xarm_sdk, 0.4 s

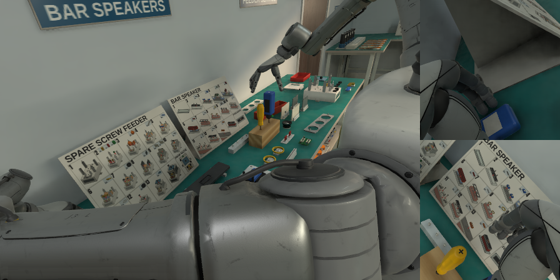R 602 -416 254, 0 0 -100, 87 50 0, 104, tips 9 -10 133, 25 112 135, 7 113 135, -11 113 131. L 711 444 22, 1 -1 -100, -49 87 -2, 46, tips 13 -19 134, 25 -82 135, 7 -82 135, -11 -43 71. Base. Camera 39 392 565, 68 -55 -49, -67 -74 -11
right.set_servo_cartesian([602.5, -416.1, 254.5, -179.9, -0.1, 120.0])
right.set_gripper_position(850)
right.move_thumb(8.8, -9.9, 133.1)
right.move_index(24.9, 112.2, 134.9)
right.move_middle(6.5, 112.7, 135.3)
right.move_ring(-11.4, 113.1, 131.3)
left.set_servo_cartesian([711.5, 444.1, 21.7, -179.0, 0.0, -150.8])
left.set_gripper_position(380)
left.move_thumb(13.4, -19.3, 134.1)
left.move_index(25.4, -82.2, 135.3)
left.move_middle(6.8, -81.5, 135.5)
left.move_ring(-10.6, -43.4, 71.1)
base.move(0.0, 0.0, 0.0)

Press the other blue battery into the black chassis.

right.set_servo_cartesian([602.5, -416.3, 254.3, -179.9, -0.2, 120.0])
left.set_servo_cartesian([711.4, 444.2, 21.8, -179.0, 0.0, -150.8])
left.set_gripper_position(255)
left.move_thumb(15.0, -26.6, 134.1)
left.move_index(25.5, -73.3, 135.3)
left.move_middle(6.8, -72.8, 135.5)
left.move_ring(-10.6, -43.5, 70.8)
base.move(0.1, 0.1, 0.0)
